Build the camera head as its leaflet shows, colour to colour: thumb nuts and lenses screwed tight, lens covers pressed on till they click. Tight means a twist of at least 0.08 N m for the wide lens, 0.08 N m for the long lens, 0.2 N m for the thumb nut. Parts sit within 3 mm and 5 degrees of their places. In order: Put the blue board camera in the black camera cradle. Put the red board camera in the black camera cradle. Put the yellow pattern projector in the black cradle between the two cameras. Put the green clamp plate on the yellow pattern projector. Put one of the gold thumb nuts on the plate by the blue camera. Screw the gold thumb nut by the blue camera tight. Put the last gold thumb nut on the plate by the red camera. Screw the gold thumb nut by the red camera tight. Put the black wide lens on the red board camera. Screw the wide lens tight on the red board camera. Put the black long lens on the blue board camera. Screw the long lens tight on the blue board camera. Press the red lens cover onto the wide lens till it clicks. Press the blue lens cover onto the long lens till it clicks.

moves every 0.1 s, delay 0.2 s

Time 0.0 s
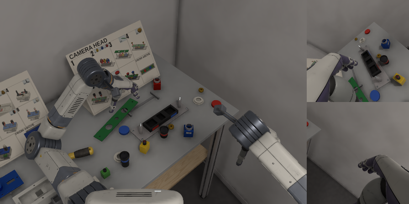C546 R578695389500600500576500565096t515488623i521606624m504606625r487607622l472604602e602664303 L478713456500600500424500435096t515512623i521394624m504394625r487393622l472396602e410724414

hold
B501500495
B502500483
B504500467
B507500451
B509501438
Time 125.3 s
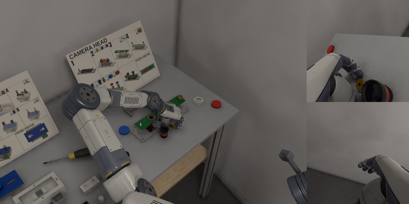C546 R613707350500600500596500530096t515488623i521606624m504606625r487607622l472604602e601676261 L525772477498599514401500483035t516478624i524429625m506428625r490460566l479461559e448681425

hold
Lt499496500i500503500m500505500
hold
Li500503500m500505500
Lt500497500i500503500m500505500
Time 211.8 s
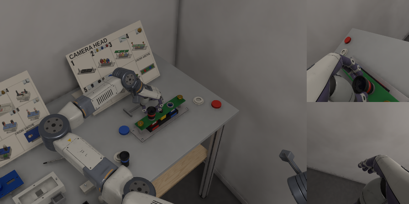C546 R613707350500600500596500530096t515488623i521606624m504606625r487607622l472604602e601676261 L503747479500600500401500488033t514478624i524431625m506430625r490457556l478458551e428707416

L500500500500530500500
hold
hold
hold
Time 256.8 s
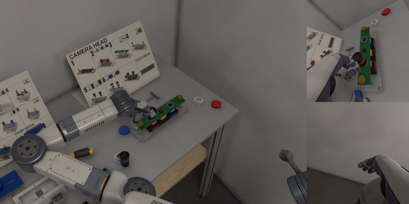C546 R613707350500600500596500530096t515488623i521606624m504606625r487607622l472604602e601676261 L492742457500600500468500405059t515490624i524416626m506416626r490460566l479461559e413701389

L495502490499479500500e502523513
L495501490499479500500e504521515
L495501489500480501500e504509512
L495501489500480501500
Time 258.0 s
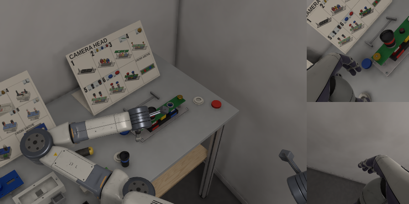C546 R613707350500600500596500530096t515488623i521606624m504606625r487607622l472604602e601676261 L485743444501600500550499414059t515490624i524416626m506416626r490460566l479461559e418701400

L495502489499479500500e510466502
L495502490499480500500e511467501
L494501490500480500500e510476502
L494501490500480500500e511478502
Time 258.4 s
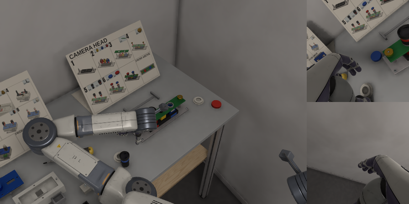C546 R613707350500600500596500530096t515488623i521606624m504606625r487607622l472604602e601676262 L483744440500600500573500431059t515490624i524416626m506416626r490460566l479461559e422688401

L495502490500479500500e511479503
L495502490500479500500e511481503
L495502490500480500500e509485502
L494502490499480500500e508485500
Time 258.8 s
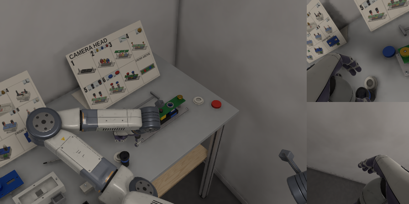C546 R613707350500600500596500530096t515488623i521606624m504606625r487607622l472604602e601676262 L481745436500600500589500454059t515490624i524416626m506416626r490460566l479461559e426680402

L494502490499480500500e511479497
L495502489500480500500e510481497
L495502490500480500500
L496502491500482500500
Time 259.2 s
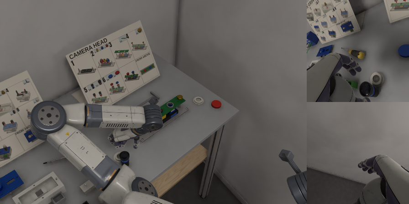C546 R613707350500600500596500530096t515488623i521606624m504606625r487607622l472604602e601676262 L478746432500600500598500481059t515490624i524416626m506416626r490460566l479461559e430673401

L497502495499489500500
hold
hold
L500500500500500500500
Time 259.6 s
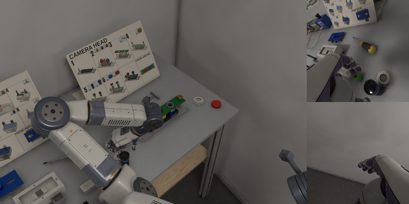C546 R613707350500600500596500530096t515488623i521606624m504606625r487607622l472604602e601676262 L477746429500600500600500501059t515490624i524416626m506416626r490460566l479461559e432671401

hold
L500506500
L500514501
L500521501501500500500
L500523501
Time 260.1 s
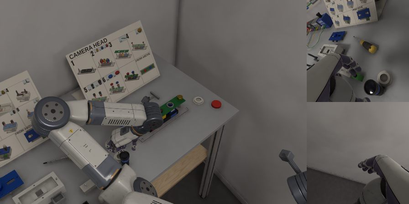C546 R613707350500600500596500530096t515488623i521606624m504606625r487607622l472604602e601676262 L477748429500600500600500501059t515490624i524416626m506416626r490460566l479461559e432672402

L500522500
L500518499
L500512499
hold
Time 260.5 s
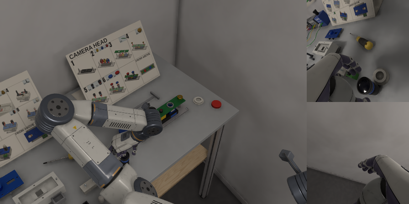C546 R613707350500600500596500530096t515488623i521606624m504606625r487607622l472604602e601676261 L477757429500600500600500501059t515490624i524416626m506416626r490460566l479461559e434673406

hold
hold
hold
Lt500498500i500501500m500503500
Lt500495500i500504500m500505500
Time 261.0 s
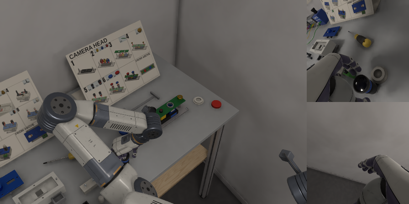C546 R613707350500600500596500530096t515488623i521606624m504606625r487607622l472604602e601676261 L477759429500600501600500501058t515490624i524416626m506417626r490460566l479461559e434674407

Lm500505500
Lt500495500i500504500m500505500
Lt500496500i500505500m500506500
Lt500496500i500506500m500506500
Lt500496500i500506500m500506500
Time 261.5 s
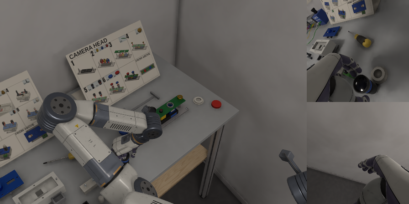C546 R613707350500600500596500530096t515488623i521606624m504606625r487607622l472604602e601676262 L477759429500600501600500501048t515485624i524421626m506423626r490460566l479461559e434674407

Lt500496500i500506500m500506500
Lt500496500i500506500m500506500
Lt500496500i500507500m500503500
Lt500498499i500502499m500502499
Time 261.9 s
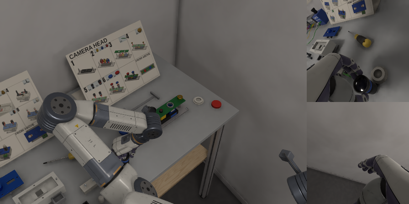C546 R613707350500600500596500530096t515488623i521606624m504606625r487607622l472604602e601676262 L477759429500600501600500501036t515480625i524428626m506430626r490460566l479461559e434674407

Lt500489498i499505499m500505498r500499499l500500499
Lt501480495i498508497m500508496r500500497l500500497
Lt502477494i498511497m500510496
Lr500500497l501500497
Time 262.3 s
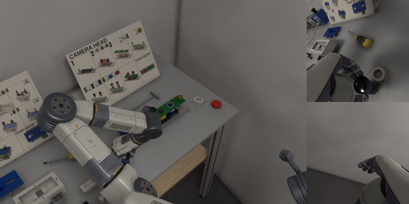C546 R613707350500600500596500530096t515488623i521606624m504606625r487607622l472604602e601676262 L477759429500600501600500501034t515480624i524430626m506432625r490460565l479461559e434674407

Li499512498m500511497r500500497l501499498
L500499500i499512497l501499498e498503501
L500497500r500500497l500500498
L500494501
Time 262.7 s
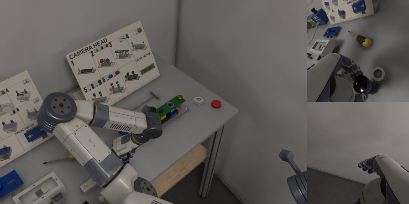C546 R613707350500600500596500530096t515488623i521606624m504606625r487607622l472604602e601676262 L477759429500600500600500501032t515478624i524430626m506432625r491460561l479460555e434674407

L500484501t502478495r499500497l500500498
L501472501
L505460506
L509453513r500499499l500499499e506482489
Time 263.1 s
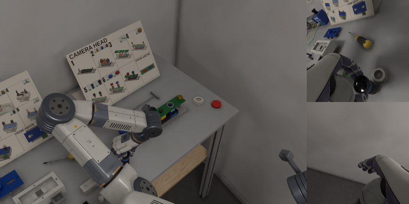C546 R613707350500600500596500530096t515488623i521606624m504606625r487607622l472604602e601676261 L477755430500600500600500501032t515479624i524431625m506433626r490460558l479460553e433673404

L515454523e516479499
L521460531e524480509
L527468538r500499499l500499499e533479516
L529476543e538481520
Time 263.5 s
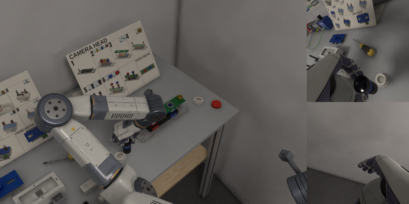C546 R613707350500600500596500530096t515488623i521606624m504606625r487607622l472604602e601676261 L481737436500600501600500501032t515479624i524431625m506433626r490459557l478459552e438665403

L530482545500500500500e543482521
L531487546r500498499e541491525
L532493546e545493524
L532497547e545497525
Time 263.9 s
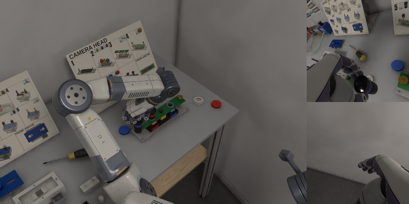C546 R613707350500600500596500530096t515488623i521606624m504606625r487607622l472604602e601676262 L495727455500600500600500502032t515479624i524431625m506433626r490458556l478458551e454659412

L531500548e547501524
L532503548e550503523
L532507548e550510523
L532510547e548517525
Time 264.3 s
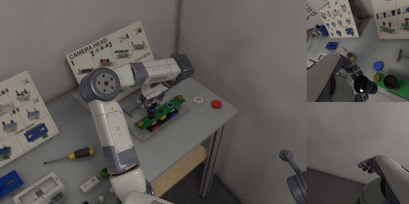C546 R613707350500600500596500530096t515488623i521606624m504606625r487607622l472604602e601676262 L506726472500600499600500502032t515479624i524431625m506433626r490457556l478458551e474659422

L529516545e545524524
L527520542
L521523533
L514523522
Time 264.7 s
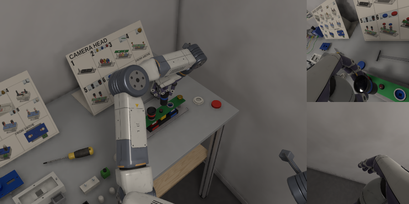C546 R613707350500600500596500530096t515488623i521606624m504606625r487607622l472604602e601676262 L519731490500600499600500502032t515479624i524431625m506433626r490457556l478458551e493667431

L506517511
L502508504
hold
hold
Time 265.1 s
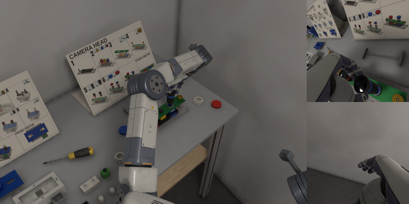C546 R613707350500600500596500530096t515488623i521606624m504606625r487607622l472604602e601676262 L524739498500600500600500502032t515479624i524431625m506433626r490457556l478458551e500673435

hold
hold
hold
L500499500
hold
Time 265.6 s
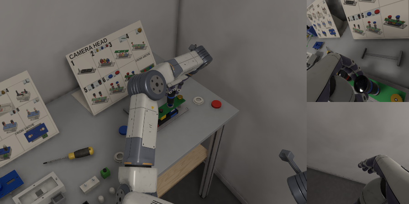C546 R613707350500600500596500530096t515488623i521606624m504606625r487607622l472604602e601676262 L524739498500600500600500502032t515479624i524431625m506433626r490457556l478458551e499673435

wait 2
L500501499499500500500
L500503498
L500505498
L500506499
L500507500
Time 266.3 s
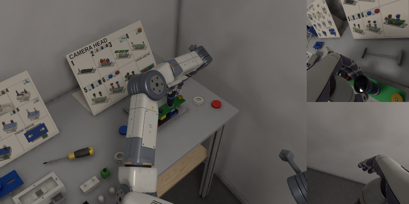C546 R613707350500600500596500530096t515488623i521606624m504606625r487607622l472604602e601676262 L524740497500600499600500501032t515479624i524431625m506433626r490457556l478458551e499674435

L500507500
hold
hold
hold
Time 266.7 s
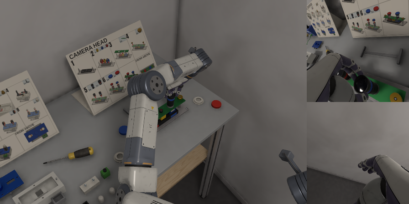C546 R613707350500600500596500530096t515488623i521606624m504606625r487607622l472604602e601676262 L524742497500600499600500502032t515478624i524430626m506432626r490457556l478458551e499674435

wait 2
L501500501500504500500t503480495m500510496
L501500502500509500500t503482496i498510498m500509497
L501500502500514500500t503484496m500508497
L501500501501520500500t502485497i499509498
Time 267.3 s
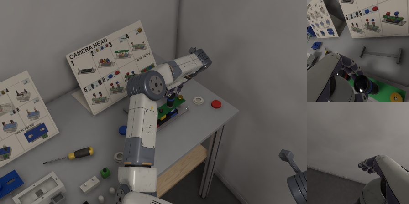C546 R613707350500600500596500530096t515488623i521606624m504606625r487607622l472604602e601676262 L524742497500600499600500496032t516478624i524430626m506432626r490457556l478458551e498674435

L501500501501534500500t502486497m500508497e474485492
L501500501500549500500
L501500501500558500500t502487497i499509498m500507497e451486487
L502500501500560500500
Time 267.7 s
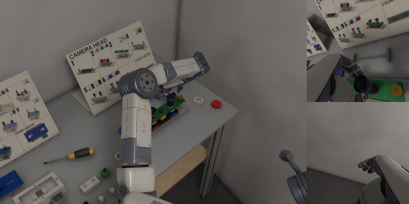C546 R613707350500600500596500530096t515488623i521606624m504606625r487607622l472604602e601676262 L524742497500600499589500455032t516478624i524430626m506432626r490457556l478458551e488669432

L502500501500560500500e447496484
L502500500500558499500i499508498
L502500499501557499500t503488498m500507498
L502500499501555499500e456513489
